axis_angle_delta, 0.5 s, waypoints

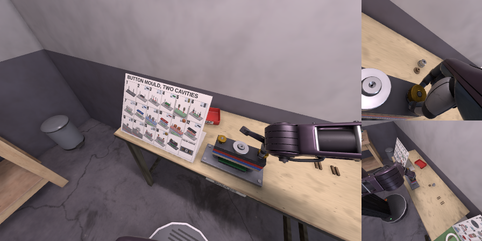R 460 -126 151, 1 -2 -100, 90 -43 1, 16, tips 13 20 105, 12 59 105, 5 38 53, -9 35 47, -18 35 43. Base. Camera 124 33 559, 63 30 -72, 43 -90 0

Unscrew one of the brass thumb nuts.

position: 0.0 0.0 0.1; rotation: 0.00 0.02 1.00 37.6; gripper: 0.0; thumb: 0.0 1.3 -0.3; index: 0.2 -1.1 -0.3; middle: 0.0 0.0 0.0; ring: 0.0 0.0 0.0; little: 0.1 -0.1 0.1
base: 0.0 0.0 0.0
